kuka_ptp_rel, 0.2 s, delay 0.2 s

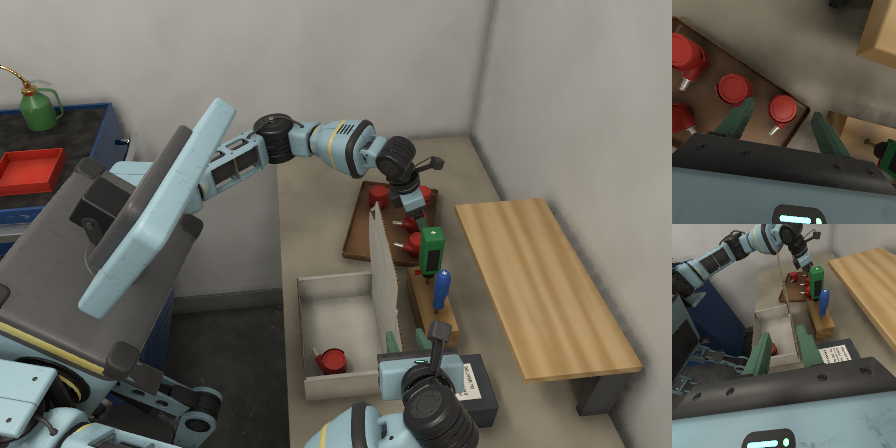R joints 121 12 -39 46 114 -98 -60, 632 -50 1068, -24 88 -42, 97 26 0, 35. L joints 128 58 -87 81 78 -81 41, 647 451 870, 33 10 -94, 30 -95 0, 80. Torso joints 280. Base. Camera 621 -578 1788, -13 73 -68, 99 16 -2

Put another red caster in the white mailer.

R: PTP_REL {A1 -0.21, A2 0.24, A3 0.08, A4 0.64, A5 0.07, A6 0.10, A7 0.28}
L: PTP_REL {A1 -1.96, A2 -0.20, A3 -2.50, A4 0.05, A5 -0.87, A6 4.00, A7 1.22}
